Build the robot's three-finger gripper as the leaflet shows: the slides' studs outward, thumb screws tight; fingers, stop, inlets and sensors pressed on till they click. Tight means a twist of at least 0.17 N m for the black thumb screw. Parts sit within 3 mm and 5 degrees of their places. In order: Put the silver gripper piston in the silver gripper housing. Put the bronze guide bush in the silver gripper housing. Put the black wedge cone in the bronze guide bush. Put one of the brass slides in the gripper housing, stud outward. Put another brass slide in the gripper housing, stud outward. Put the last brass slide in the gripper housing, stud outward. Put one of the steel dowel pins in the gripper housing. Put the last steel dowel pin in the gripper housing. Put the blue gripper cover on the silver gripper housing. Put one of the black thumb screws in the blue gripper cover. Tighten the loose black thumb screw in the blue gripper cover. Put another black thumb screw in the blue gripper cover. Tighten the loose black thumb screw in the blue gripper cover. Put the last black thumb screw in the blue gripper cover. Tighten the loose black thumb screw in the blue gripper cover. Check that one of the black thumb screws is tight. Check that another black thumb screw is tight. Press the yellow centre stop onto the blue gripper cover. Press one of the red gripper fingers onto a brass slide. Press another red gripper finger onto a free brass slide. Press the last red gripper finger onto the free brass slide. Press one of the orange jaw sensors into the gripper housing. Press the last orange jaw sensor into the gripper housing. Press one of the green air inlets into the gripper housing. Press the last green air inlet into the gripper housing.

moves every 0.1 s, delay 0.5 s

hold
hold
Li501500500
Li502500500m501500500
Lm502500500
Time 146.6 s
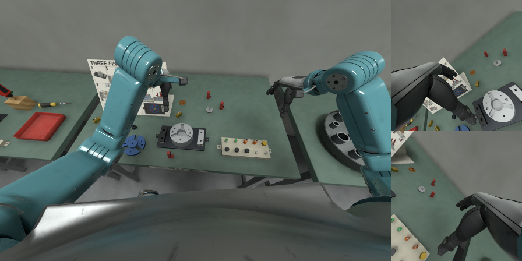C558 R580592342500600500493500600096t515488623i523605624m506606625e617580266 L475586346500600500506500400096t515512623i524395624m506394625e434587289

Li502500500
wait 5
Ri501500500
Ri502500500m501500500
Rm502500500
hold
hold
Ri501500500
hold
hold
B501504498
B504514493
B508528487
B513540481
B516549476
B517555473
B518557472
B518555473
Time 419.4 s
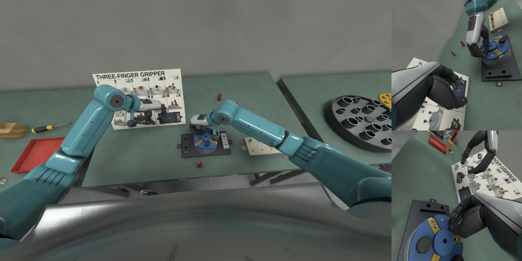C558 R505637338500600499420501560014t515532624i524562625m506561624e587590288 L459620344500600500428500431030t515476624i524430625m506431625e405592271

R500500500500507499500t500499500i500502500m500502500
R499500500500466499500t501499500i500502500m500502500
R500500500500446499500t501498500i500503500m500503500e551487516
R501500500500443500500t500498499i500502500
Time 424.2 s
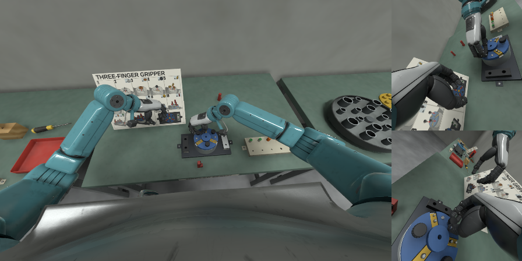C558 R505637338500600500404500527014t515532624i524562625m506561625e587585293 L459620344500600500428500431030t515476624i524430625m506431625e405592270

R500498500501536501500t509518495e472511489
Rt511517495
hold
Rt512514496m500492497
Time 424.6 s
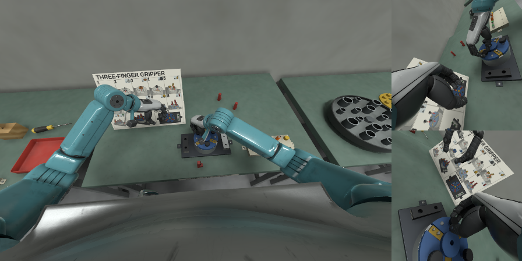C558 R505637337501600499449501586013t510534623i524561625m506561625e581597281 L459620344500600500428500431030t515476624i524430625m506431625e405592270

Rt512513496i499494498m500493497
Rt506507499i499497499m500497499
Rt499500500i499500500m499500500
R498499500t499499500i500501500m500501500
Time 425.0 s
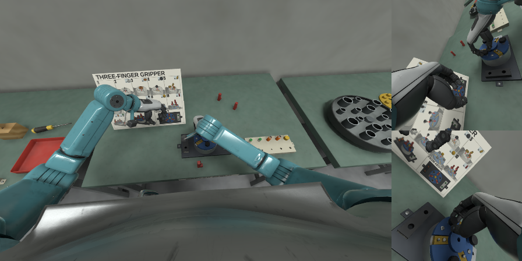C558 R505637337499600500489500599011t508535623i524561625m506559625e570603275 L459620344500600500428500431030t515476624i524430625m506431625e405592270

Rt500499500i500501500m500502500
Rt501498500i500502500m500502500
Rt502498500i500503500m500503500
Rt504494500i500505500m500506499
Rt507494500i500503500
Rt506496501m501503500
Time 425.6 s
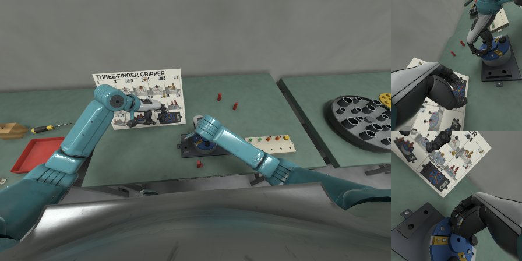C558 R505637338500600500489500599014t507533623i524563625m505561625e570603276 L459620344500600500428500431030t515476624i524430625m506431625e405592270

hold
hold
hold
hold
Rt501500500
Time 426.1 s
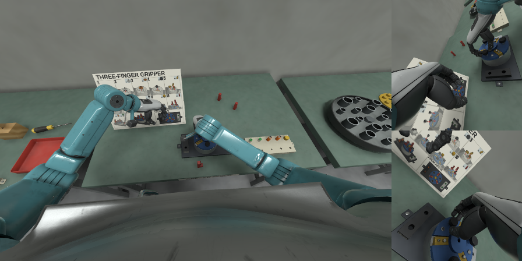C558 R505637338499600500489500599024t511528624i524567625m505566625e570603276 L459620344500600500428500431030t515476624i524430625m506431625e405592270

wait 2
R500500500500477499500
R500500500500454499500
R501500501500443500500
R501500500499442501500
R501499500499443501500
R501500501499445501500t499502500i500499500m500498500
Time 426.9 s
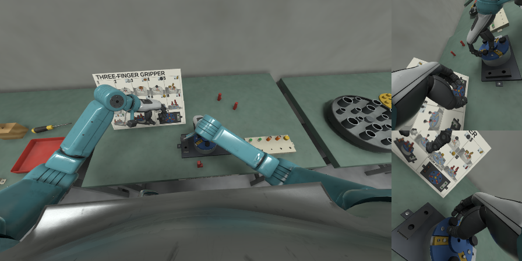C558 R505637337500600500485500599026t515526624i524567625m506567625e570603276 L459620344500600500428500431030t515476624i524430625m506431625e405592270

R501500502500445501500t499504500i500493500m500495500
R501500501500446501500t499505500i500490500
R500499501500462501500t499504500i500496500m500495500
R499500500499485501500t499504500i500495500m500495500
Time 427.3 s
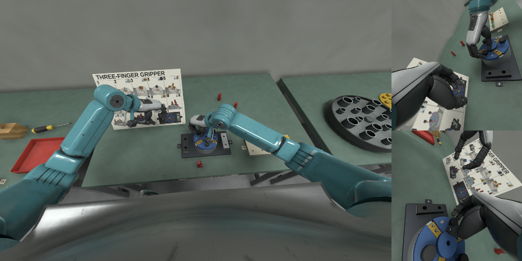C558 R505637337501600500419501558026t516526624i524567625m506567625e584593285 L459619344500600500428500431030t515476624i524430625m506431625e405592271

R500500500499515500500t500504499i499498499m500499499
R500500499500539500500t501516495i498491497m500494497e518516479
R501500499500551500500t503524491i498489496m499491495e517525469
R500500500500554500500t505524491i498488496m499489495
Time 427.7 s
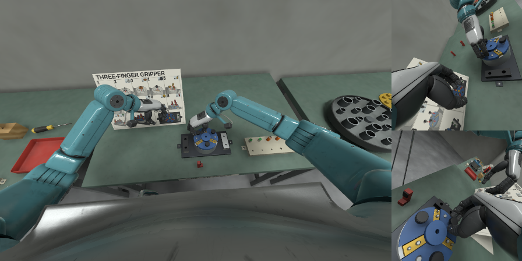C558 R505637338500600501401501486017t515530624i524561626m506563625e583583297 L459620344500600500428500431030t515476624i524430625m506431625e405592270

R500500501500556500500t508526489i498487495m499486493
R500499502501558501500t511526489i497487495m499485493
R500499502501559500500t514525490i497489496
R501499502501559500500t517523491i496491496
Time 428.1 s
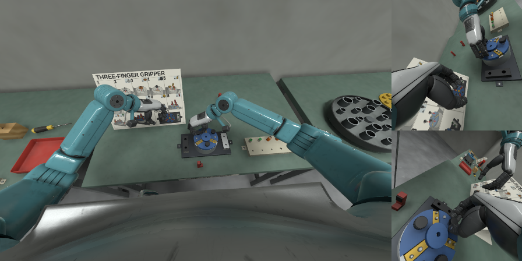C558 R505637337501600500401501515014t513532624i524560625m507562625e584584295 L459619344500600500428500431030t515476624i524430625m506431625e405591270

R502499503501544499500e465514486
R503499502501522499500t520521492i497494497m500485493
Rt521520493
Rt522519493m500486494
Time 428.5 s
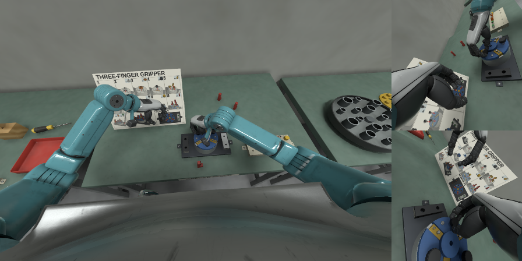C558 R505637337499600499442501582009t505535622i525556624m506563625e583596283 L459619344500600500428500431030t515476624i524430625m506431625e405592271

hold
R502499501500506499500t512514496i498493498m499491496
R502499501500526499500t504504499i499498499m500497499
R501499501500536499500t500499500i499500500m500501500
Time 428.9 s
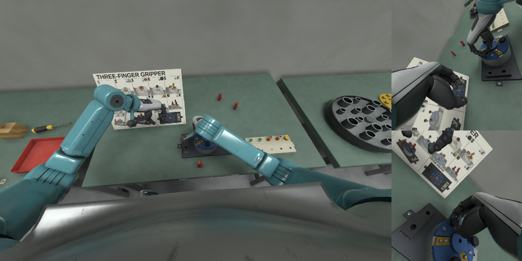C558 R505637337499600500488500599010t505535622i524557624m506563625e570603276 L459620344500600500428500431030t515476624i524430625m506431625e405592270

R499500500500505500500t499499500i499500499m500504501e495500501
R498500500500466500500t500498500i499500499m500505501e535493510
R500500500500446500500t501498500i500501499m500504500
R500500500500442500500t503493500i500506500m500506500
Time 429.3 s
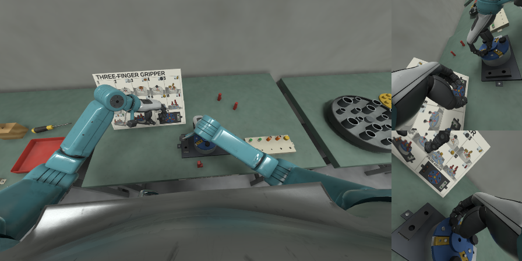C558 R505637337499600500496500600011t507535622i525559625m506562625e569603275 L459620344500600500428500431030t515476624i524430625m506431625e405592270

R499500499500441500500t506493501i500507500m500504500
R500500499500441500500t507495502i499506501m500502501
R500500500499443501500t506498501
R501500501499444501500i499500501m500499500
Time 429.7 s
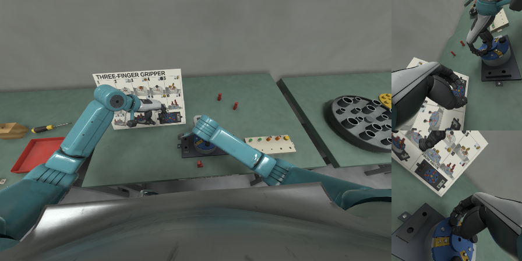C558 R505637338500600500487500599016t506532623i525561625m506564625e568603276 L459620344500600500428500431030t515476624i524430625m506431625e405592271

R501500502499445501500t502500500
R500499502499447501500i500499500
R499492501500464502500
R500485499500485502500
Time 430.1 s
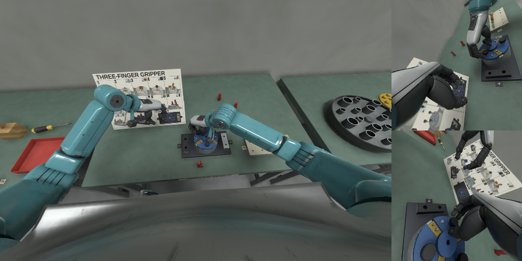C558 R505637337502600500418501557028t512526624i524569625m506569625e585593285 L459620344500600500428500431030t515476624i524430625m506431625e405592271

R507484490
R515486480
R521492471
R524498466499500500500
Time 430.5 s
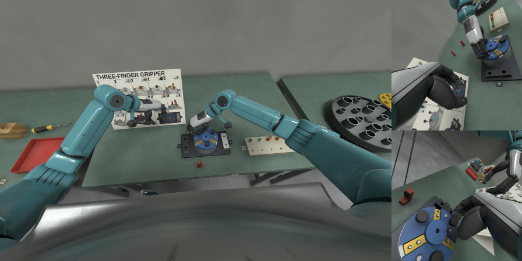C558 R505637338501600500401501485028t515526624i524568626m506568625e583582298 L459620344500600500428500431030t515476624i524430625m506431625e405592270

R519507472
R511513484
R504516494
R501515498
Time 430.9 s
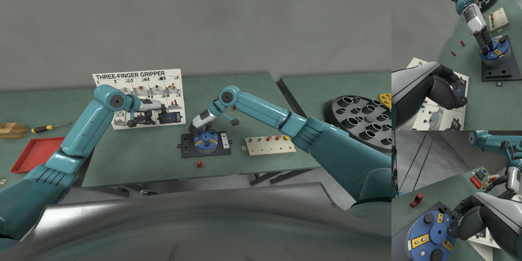C558 R509630332500600501402500479028t515526624i524568626m506568625e587580298 L459620344500600500428500431030t515476624i524430625m506431625e405592270

R500510500
hold
R500500500
Rt500501500i500497500m500498500
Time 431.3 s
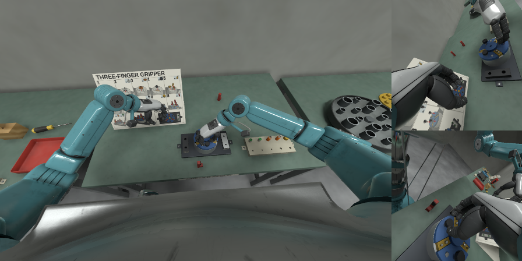C558 R516634322500600500402500479028t515526624i524568626m506568625e597581291 L459620344500600500428500431030t515476624i524430625m506431625e405592271

Rt500507500i500494500m500492500
Rt500510500m500490500
Ri500494500m500495500
Rt500499500m500499499
Rt501509497i499494498m500494497
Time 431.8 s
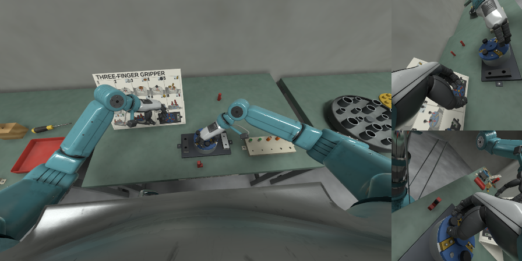C558 R516637322500600500402500479028t515526624i524568626m506568625e596583290 L459620344500600500428500431030t515476624i524430625m506431625e405592270

Rt502521492i498489496m499488495
Rt502520492i498490496m499489495
Rt502521492i498489496m499489495
Rt502520493
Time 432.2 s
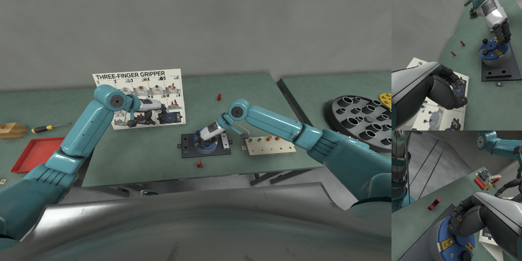C558 R516637322500600500402500479016t515531625i524563626m506562626e597583290 L459620344500600500428500431030t515476624i524430625m506431625e405592270

R500499500500503500500t503521492m500489495
R500500501500520499500
R500500501500540499500t503520493m500489496
R500500500500552500500t504523492i498488496m499488495
R500500501500555500500t506526490i497487496m499486494
R500500502500556500500m499484493
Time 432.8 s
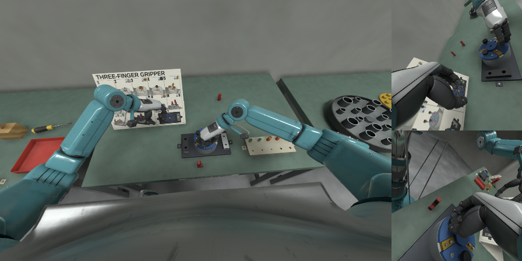C558 R516637322500600500402500479013t515532624i524561625m506561625e597583290 L459620344500600500428500431030t515476624i524430625m506431625e405592270

R500500502501558500500t511525490i497490496m499485493e475537464
R501500502501559500500t513523491i497491496
R502499502501558499500t516521493i498493497m498486494
R502499502501542499500t518520494i498494498
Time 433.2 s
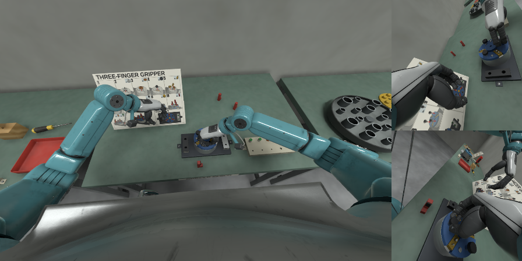C558 R516637322501600499403501526013t511533623i524559625m507562626e601585283 L459619344500600500428500431030t515476624i524430625m506431625e405592271

R500499500501520499500t518518494i497491497m500491496
Rt517516495i497489496m500497499
Rt515514495m500501501
Rt514513496i497488496m500503502
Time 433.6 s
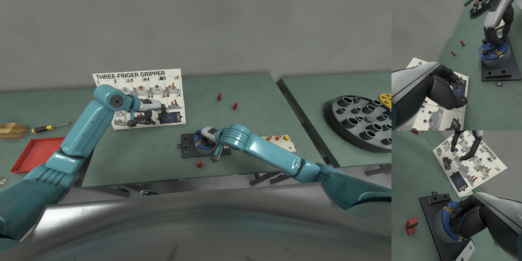C558 R515637322499600499453501588010t505534622i524557624m507562625e592599268 L459619344500600500428500431030t515476624i524430625m506431625e405592271

R495499499500505500500t509508498i498492498m500502501
R495499500500526501500t502502500i499498500m500499500
R495499500500532501500t500499500i500501500m500499499
R494500499500500500500t501499500i500502500m500500499e498499503
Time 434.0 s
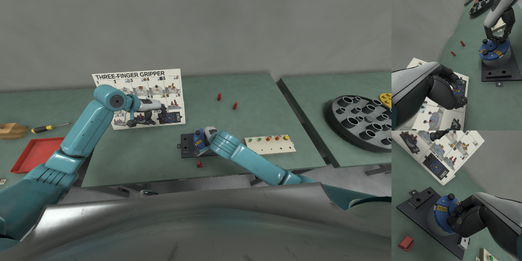C558 R517637322500600500490500600006t510536623i525561626m506552622e582605263 L459619344500600500428500431030t515476624i524430625m506431625e404591270

R496500500500462500500t503498500i500503500m500502499
R496500500500444500500t503498500i500503500m500502499
R496500500500441501500t503494501i500506500m500509501
R497499499500441501500t504492501m501512502
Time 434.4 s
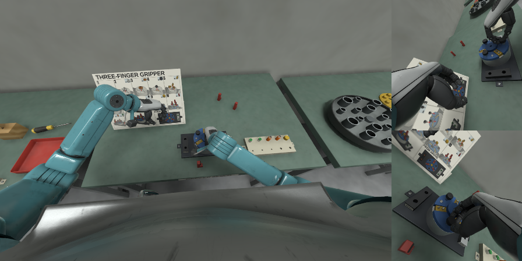C558 R517637322500600500506500600008t509535623i524561626m506554623e577607262 L459619344500600500428500431030t515476624i524430625m506431625e404592270

R499499499499442501500t506492501m501514503
R501500500499444501500t505496501m501508502
R501500502499445501500t502499500m500502501
R501500502500445501500t500501500i499500499
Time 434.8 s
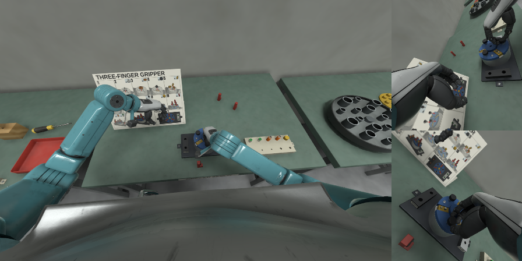C558 R516637322501600499475501597013t509532623i524564626m506556622e585603265 L459619344500600500428500431030t515476624i524430625m506431625e404592270

R500498501500449501500
R500491500499467501500
R501485502
R506485512
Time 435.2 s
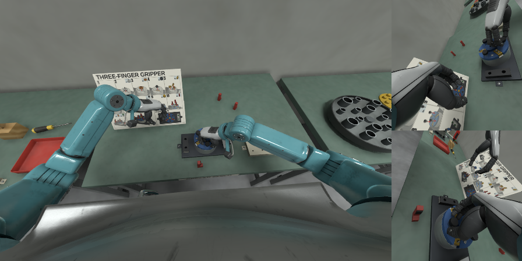C558 R516637322501600499411501546030t515524624i524569626m506570625e601589279 L459620344500600500428500431030t515476624i524430625m506431625e405592270

R511488524500500499500
R516493535
R517499537
R513506528
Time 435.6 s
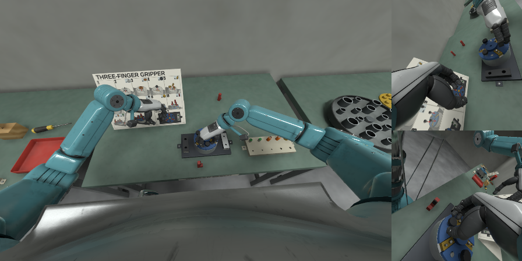C558 R516636322500600500402500481029t515525624i524569625m506569625e598581291 L459620344500600500428500431030t515476624i524430625m506431625e405592270

R507512516
R503515507
R501514502501500500500
R500509499
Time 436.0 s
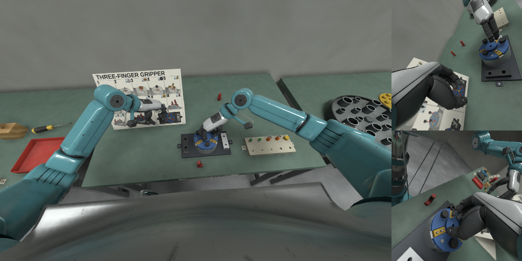C558 R520631331500600500402500479029t515525624i523569625m506569625e597577294 L459620344500600500428500431030t515476624i524430625m506431625e405592270

hold
hold
Rt500502500i500499500m500497500
Rt500508500i500493500m500492500
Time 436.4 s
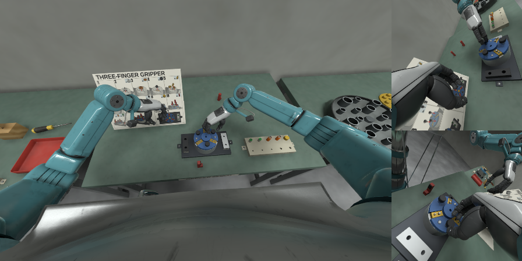C558 R524635339500600499402500479029t515525624i523569625m506569625e594577296 L459620344500600500428500431030t515476624i524430625m506431625e405592270

Rt500510500i500489500m500490500
Rt500504500m500495500
R500500500t500498500i500496500m500496500
Rt501507498m500496498
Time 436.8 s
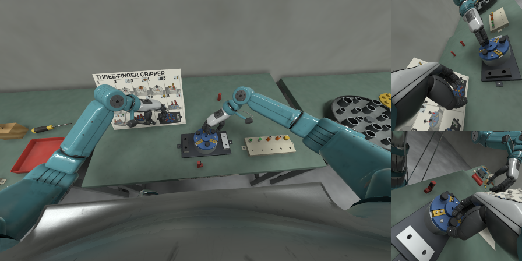C558 R524637339500600500402500479029t515525624i523569625m506569625e593578296 L459620344500600500428500431030t515476624i524430625m506431625e405592270

Rt502520494i499494497m500492496
Rt503525491i498491496m499490495
Rt502523492
Ri498491497m499489495
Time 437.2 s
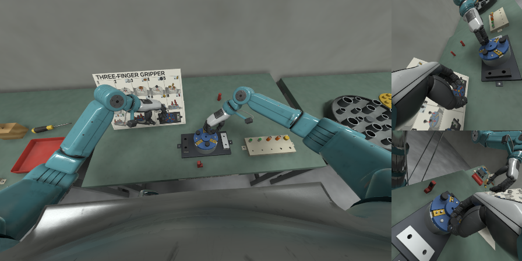C558 R524637339500600500402500479017t515529625i524561626m506561626e593578296 L459620344500600500428500431030t515476624i524430625m506431625e405592270

R499499500500504500500t502522492i498490497
R500500501500522500500
R500500500500542500500t503523492e522508477
R499500500501553500500t504525491i498489496m500488495e516524464
R499500500501557500500t507525490m500487494e500538457
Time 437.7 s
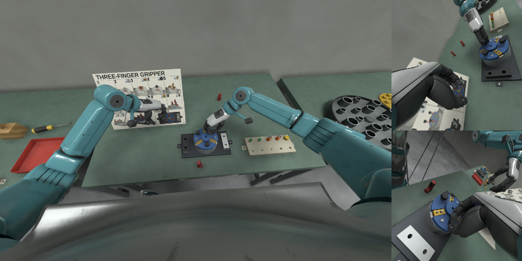C558 R524637339500600500402500479014t515532624i524560625m506560625e593578296 L459620344500600500428500431030t515476624i524430625m506431625e405592270

R500500502500559500500t511525491m499486494
R501500502501559500500t515523492i499493498e477535466
R502500502501559500500
R501499501501557500500t518520493i498494498m499487494
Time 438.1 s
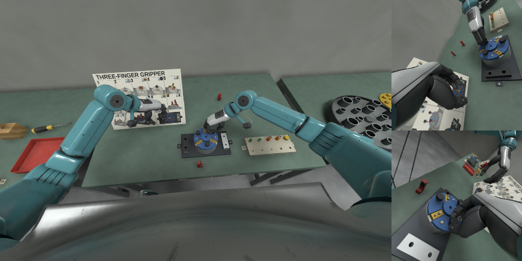C558 R524637339501600499400501509013t511532624i524560625m506561625e598580291 L459620344500600500428500431030t515476624i524430625m506431625e405592270

R500499499501538500500t519517494m500490495
R497499498500516500500t518514495m500496498
Rt516512497i497488495m500501501
Rt508510497i498492497m500501501
